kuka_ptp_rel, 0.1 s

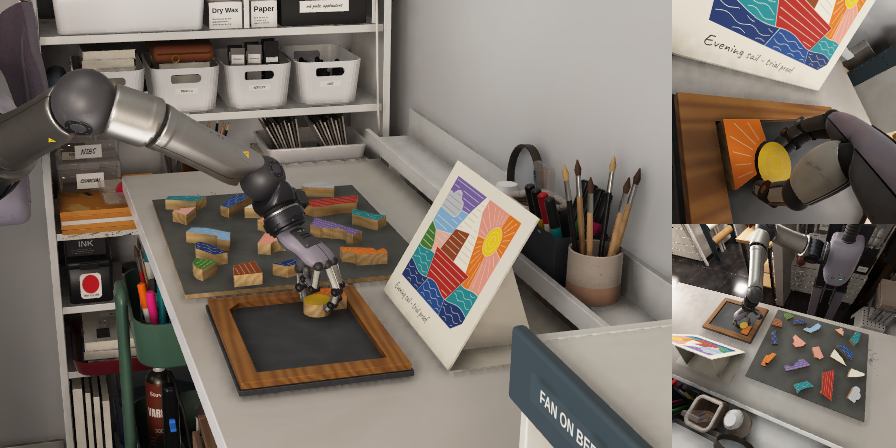R joints 141 49 12 94 -101 -53 96, 530 -408 32, 0 0 -100, 56 -83 0, 38, tips 12 13 104, 20 63 105, 5 64 105, -8 36 47. Torso joints 771. Base. Camera 120 -1895 675, 27 91 -32, 96 -28 0

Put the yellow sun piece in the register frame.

PTP_REL {A1 -0.09, A2 -0.04, A3 0.04, A4 -0.10, A5 0.05, A6 0.03, A7 -0.03}
GRIP(22.4)
